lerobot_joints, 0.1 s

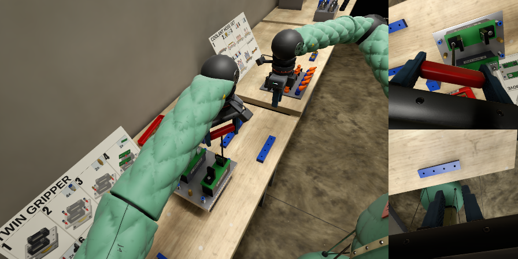R joints 112 65 -87 132 -67 100 -110, 524 -271 219, -1 1 -100, -1 -100 -1, 28. L joints 109 32 -83 116 -69 98 -125, 600 7 258, 0 -1 -100, 52 85 -1, 83. Torso joints 479. Base. Camera 376 408 738, 45 -56 -70, -83 -54 -11
{"right_j1.pos": 112.2, "right_j2.pos": 64.8, "right_j3.pos": -87.4, "right_j4.pos": 132.2, "right_j5.pos": -67.3, "right_j6.pos": 99.8, "right_j7.pos": -109.5, "right_grip.pos": 25, "left_j1.pos": 108.5, "left_j2.pos": 32.3, "left_j3.pos": -82.7, "left_j4.pos": 115.7, "left_j5.pos": -68.7, "left_j6.pos": 97.6, "left_j7.pos": -125.3, "left_grip.pos": 76, "t1.pos": 479.5, "forward.pos": 0.0, "left.pos": 0.0, "turn_left.pos": 0.0}

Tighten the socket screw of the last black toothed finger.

{"right_j1.pos": 112.2, "right_j2.pos": 64.8, "right_j3.pos": -87.5, "right_j4.pos": 132.3, "right_j5.pos": -67.3, "right_j6.pos": 99.8, "right_j7.pos": -109.5, "right_grip.pos": 25, "left_j1.pos": 108.3, "left_j2.pos": 32.0, "left_j3.pos": -82.4, "left_j4.pos": 115.5, "left_j5.pos": -68.9, "left_j6.pos": 98.2, "left_j7.pos": -133.8, "left_grip.pos": 55, "t1.pos": 480.0, "forward.pos": 0.0, "left.pos": 0.0, "turn_left.pos": 0.0}
